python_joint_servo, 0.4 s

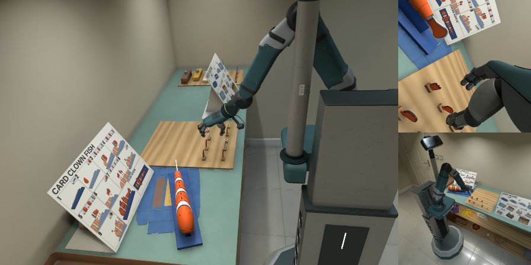R joints -74 23 130 -20 -32, 207 485 965, 37 13 -92, -15 98 8, 63, tips 15 8 125, 24 85 126, 7 85 125. Torso joints 673. Base. Camera -859 292 1637, 83 20 -52, 17 -98 -9
arm.servo_j([-1.286, 0.407, 2.267, -0.350, -0.560])
arm.gripper.move(0.063)
arm.move_thumb(0.015, 0.008, 0.125)
arm.move_index(0.024, 0.085, 0.126)
arm.move_middle(0.007, 0.085, 0.125)
torso.move(0.673)
base.move(0.000, 0.000, 0.000)

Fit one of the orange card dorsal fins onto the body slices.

arm.servo_j([-1.144, 0.501, 2.319, -0.497, -0.612])
arm.move_thumb(0.015, 0.007, 0.124)
arm.move_index(0.024, 0.086, 0.126)
